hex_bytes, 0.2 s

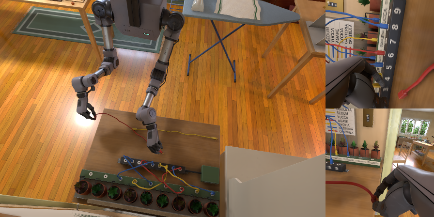R -391 1072 522, 45 85 -28, -32 -14 -94, 0, tips 15 37 124, 21 57 125, 5 45 63, -12 43 56, -28 40 51. L 20 1102 330, 62 68 -40, 40 18 90, 11, tips 15 -28 125, 22 -65 126, 5 -44 74, -11 -40 66, -27 -38 59. Base. Camera 1158, 3 87 48, 100 -3 0

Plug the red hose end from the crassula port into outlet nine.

800800800800800800FED800800800800800800800800800800800800800800800800800800800800800E35800800800800800800800800800800800800800800800807820801
